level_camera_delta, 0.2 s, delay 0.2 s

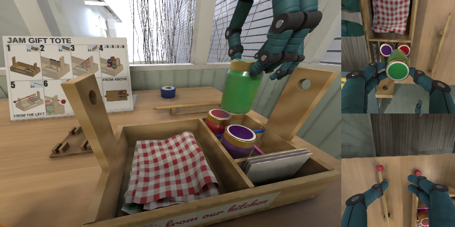R 305 65 371, 0 100 0, 19 0 -98, 41, tips 0 -29 145, 12 28 147, -12 28 147. L 130 18 207, 10 99 2, -17 0 99, 43, tips 0 30 145, 12 -30 146, -12 -28 146. Base. Head -10 30. Camera 228, 0 50 87, 100 0 0

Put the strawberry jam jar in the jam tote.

R501500500500503500500t500500500i500500500m500499500 L556519470500500500485t500478493i500518495m500516495 B500500500 E500500
